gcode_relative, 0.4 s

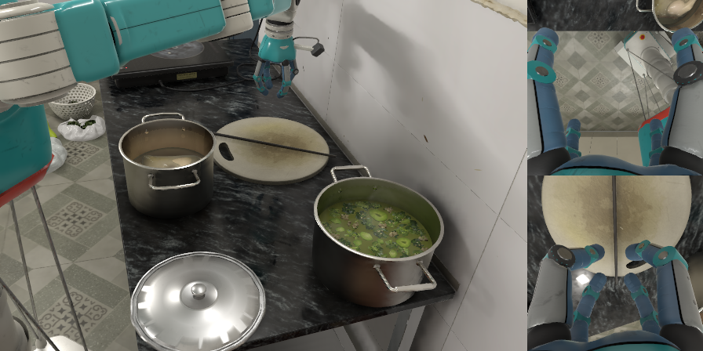R 639 -314 167, 1 0 -100, -82 57 0, 34, tips 0 -24 123, 23 0 123, 0 23 123, -23 0 123. L 452 -4 462, 0 0 -100, 0 -100 0, 126, tips 0 73 123, 73 0 123, 0 -73 123, -73 0 123. Camera -316 -740 673, 74 34 -58, 45 -89 5

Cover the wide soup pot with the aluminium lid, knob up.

T1 G91 G1 X-50.0 Y-10.5 Z3.3 A0.0 B0.0 C0.0 S47.5
T1 M100 (thumb) 0.0 -7.1 0.0
T1 M100 (index) 7.1 0.0 0.0
T1 M100 (middle) 0.0 7.4 0.1
T1 M100 (ring) -7.5 0.0 -0.2
